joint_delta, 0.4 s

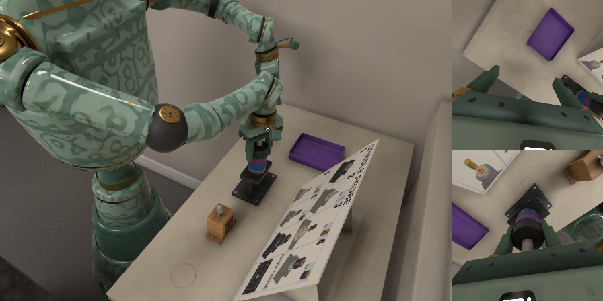R joints 68 -10 -85 59 97 -104 -40, 442 99 137, 0 0 -100, -63 -78 0, 51. L joints 39 65 -46 120 83 -100 -88, 430 343 200, 33 8 -94, 24 -97 1, 110. Torso joints 468. Base. Camera 587 -573 755, -25 70 -67, 94 35 1

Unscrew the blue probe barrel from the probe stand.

R496501508505499491009490 L500501500502501499501500 B500500500
